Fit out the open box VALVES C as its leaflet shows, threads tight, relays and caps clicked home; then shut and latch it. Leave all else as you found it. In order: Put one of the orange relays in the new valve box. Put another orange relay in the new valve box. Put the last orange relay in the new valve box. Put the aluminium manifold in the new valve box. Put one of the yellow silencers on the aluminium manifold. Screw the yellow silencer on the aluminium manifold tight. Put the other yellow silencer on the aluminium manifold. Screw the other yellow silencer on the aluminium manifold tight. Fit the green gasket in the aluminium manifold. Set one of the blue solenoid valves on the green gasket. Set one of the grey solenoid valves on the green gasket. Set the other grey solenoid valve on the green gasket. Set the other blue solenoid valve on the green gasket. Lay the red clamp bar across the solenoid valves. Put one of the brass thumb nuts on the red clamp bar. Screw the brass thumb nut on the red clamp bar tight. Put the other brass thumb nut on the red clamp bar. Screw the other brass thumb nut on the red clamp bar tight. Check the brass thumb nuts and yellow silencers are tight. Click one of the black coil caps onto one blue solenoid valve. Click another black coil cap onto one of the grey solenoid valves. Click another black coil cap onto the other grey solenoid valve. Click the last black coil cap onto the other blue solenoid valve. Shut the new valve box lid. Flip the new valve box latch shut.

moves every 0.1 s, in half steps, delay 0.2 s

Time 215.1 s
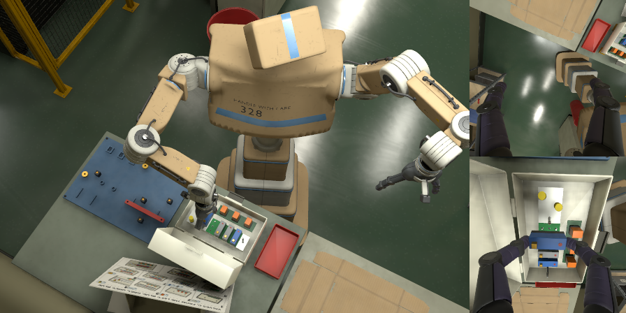C564 R476890382499600500548501588049t500467645i500532646e433794407 L616798372500600500400500508126t500575646i500426647e604741426

R499532502
R498512503
hold
hold
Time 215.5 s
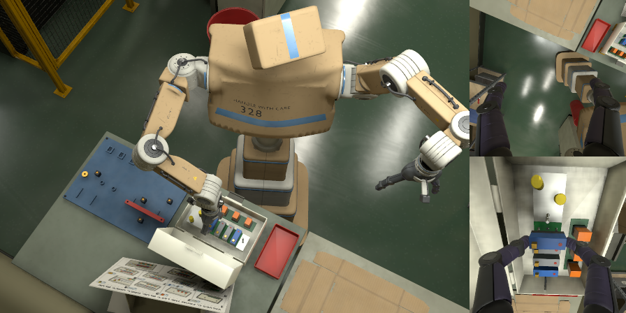C564 R478901382499600499548501588049t500467645i500532646e438802404 L615798372500600500400500508126t500575646i500426647e604741426

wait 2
R498498503
R495498504
R495498504
hold
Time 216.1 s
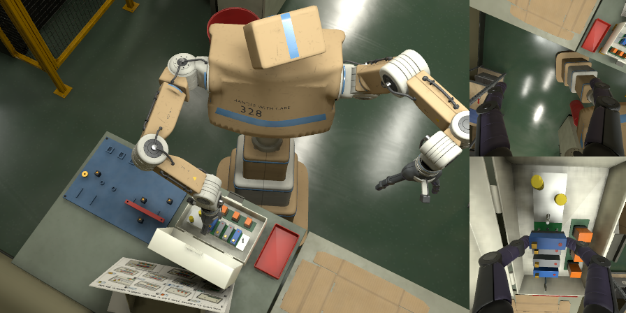C564 R478901382499600499548501588049t500467645i500532646e438803404 L615798372500600500400500508126t500575646i500426647e604741426

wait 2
R499500504
R499504504
R498506503
R499504502501500498500
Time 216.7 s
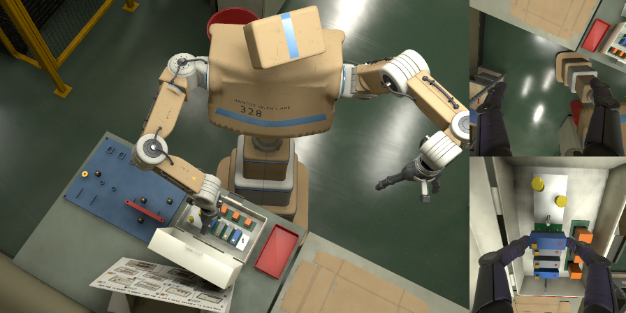C564 R477901382499600499548501588049t500467645i500532646e437803404 L615798372500600500400500508126t500575646i500426647e604741426

R499504502
R498506503
R499506504
R499506504
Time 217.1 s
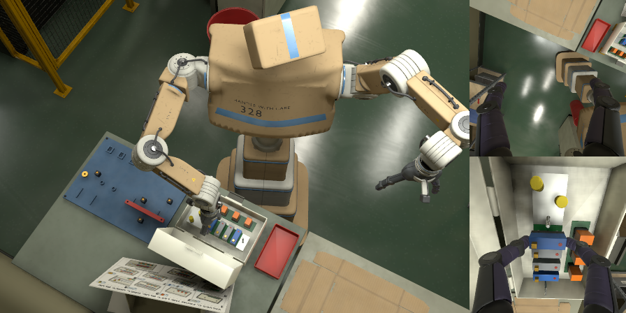C564 R477903382500600500548500588049t500467645i500532646e437804404 L615798372500600500400500508126t500575646i500426647e604741426

R499506502
R499506502
R500504503
R500502503
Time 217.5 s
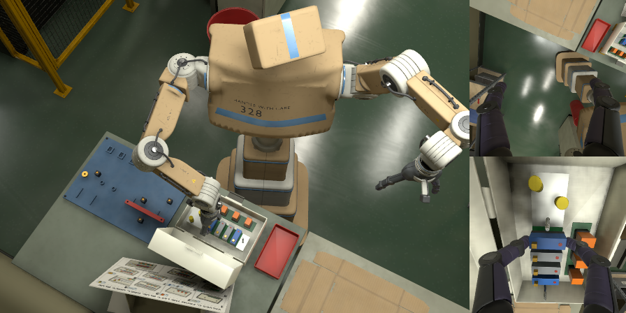C564 R477905382500600500548500588049t500467645i500532646e438806404 L615798372500600500400500508126t500575646i500426647e604741426

R498502503
R498504503
hold
hold
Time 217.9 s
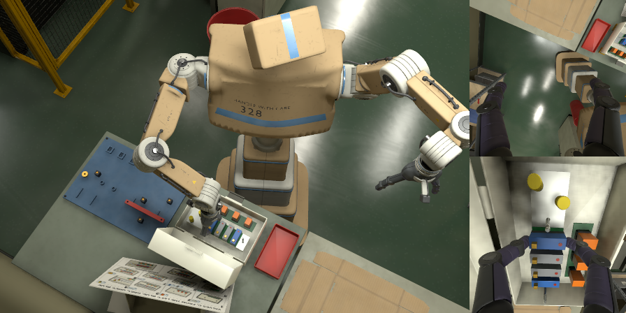C564 R477906382500600500548500588049t500467645i500532646e438807404 L615798372500600500400500508126t500575646i500426647e604741426

hold
Rt500516497i500476494
Rt500503500i500496500
Rt500498500i500501500
Rt500493500i500508500
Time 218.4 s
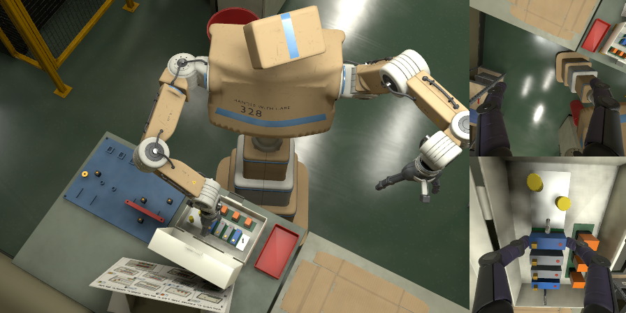C564 R477907382500600500548500588045t500468645i500530646e438807404 L615798372500600500400500508126t500575646i500426647e604741426

Rt500494500i500508500
hold
hold
Rt500499500i500501500
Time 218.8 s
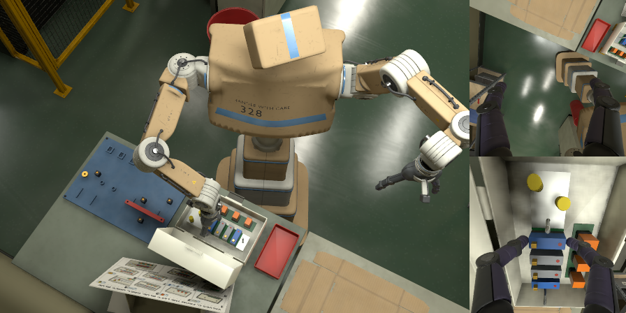C564 R477907382500600500548500588060t500461646i500538646e438807404 L615798372500600500400500508126t500575646i500426647e604741426

hold
hold
R499488502
R498464503
R482450511500512500500t500509500i500491500
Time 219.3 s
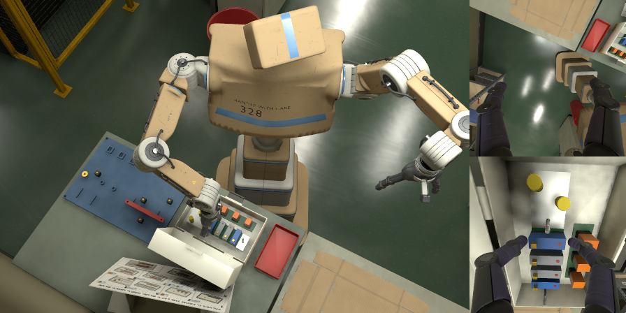C564 R477907382500600500548500588063t500460646i500540646e438807404 L615798372500600500400500508126t500575646i500426647e604741426

R447454527500538500500t500512500i500488500
R416468542500558500500t500512500i500488500
R401486548501568498500t500511500i500488500
R395496546503572500500t500505499i500491498
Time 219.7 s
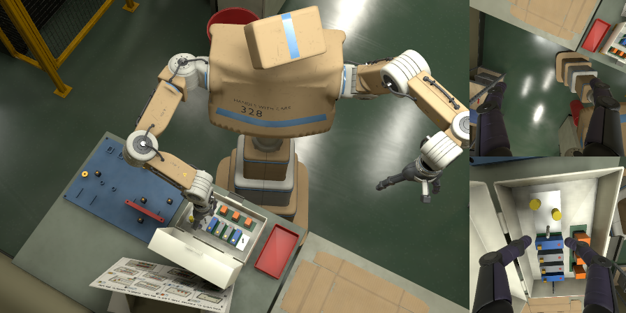C564 R469898385500600499564501577047t500469646i500532647e430802407 L616798372500600500400500508126t500575646i500426647e604741426

R396502542502570501500t500501500i500498500
R396506535502568501500t500505499i500492498
R396512519500566500500t500516495i500478492
R394520505500564500500t500500501i500499500
